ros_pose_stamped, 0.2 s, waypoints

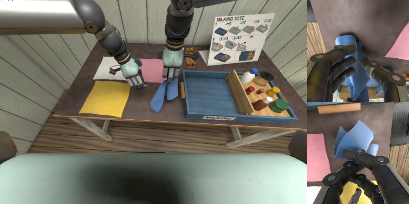R 485 -73 1001, -2 0 -100, -100 6 2, 0, tips 0 4 143, 23 -15 139, 0 16 152, -23 -15 139. L 487 59 957, -1 -36 -93, 100 -5 1, 6, tips 0 13 145, 23 -11 147, 0 -11 147, -23 -11 147. Base. Head 0 58. Camera 124 0 1366, 53 0 -85, 0 -100 0
right_pose: {position: {x: 0.4854, y: -0.0726, z: 1.0007}, orientation: {x: 0.686, y: -0.728, z: -0.007, w: 0.006}}
right_gripper: {position: 0.0000}
right_thumb: {thumb_x: 0.0000, thumb_y: 0.0042, thumb_z: 0.1429}
right_index: {index_x: 0.0230, index_y: -0.0148, index_z: 0.1385}
right_middle: {middle_x: 0.0000, middle_y: 0.0163, middle_z: 0.1516}
right_ring: {ring_x: -0.0230, ring_y: -0.0149, ring_z: 0.1389}
left_pose: {position: {x: 0.4874, y: 0.0585, z: 0.9567}, orientation: {x: 0.711, y: 0.678, z: -0.130, w: 0.131}}
left_gripper: {position: 0.0064}
left_thumb: {thumb_x: 0.0000, thumb_y: 0.0128, thumb_z: 0.1449}
left_index: {index_x: 0.0230, index_y: -0.0113, index_z: 0.1468}
left_middle: {middle_x: 0.0000, middle_y: -0.0113, middle_z: 0.1468}
left_ring: {ring_x: -0.0230, ring_y: -0.0113, ring_z: 0.1467}
base: {forward: 0.0000, left: 0.0000, turn_left: 0.000}
head: {pan: -0.001, tilt: 1.014}

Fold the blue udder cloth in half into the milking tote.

right_pose: {position: {x: 0.4852, y: -0.0725, z: 1.0008}, orientation: {x: 0.686, y: -0.727, z: -0.006, w: 0.006}}
right_thumb: {thumb_x: 0.0000, thumb_y: 0.0260, thumb_z: 0.1253}
right_index: {index_x: 0.0230, index_y: -0.0145, index_z: 0.1383}
right_middle: {middle_x: 0.0000, middle_y: -0.0177, middle_z: 0.1357}
right_ring: {ring_x: -0.0230, ring_y: -0.0151, ring_z: 0.1389}
left_pose: {position: {x: 0.4847, y: 0.0526, z: 0.9421}, orientation: {x: 0.702, y: 0.669, z: -0.172, w: 0.173}}
left_gripper: {position: 0.0116}
left_thumb: {thumb_x: 0.0000, thumb_y: 0.0155, thumb_z: 0.1450}
left_index: {index_x: 0.0230, index_y: -0.0149, index_z: 0.1468}
left_middle: {middle_x: 0.0000, middle_y: -0.0149, middle_z: 0.1468}
left_ring: {ring_x: -0.0230, ring_y: -0.0149, ring_z: 0.1467}
base: {forward: 0.0000, left: 0.0001, turn_left: 0.000}
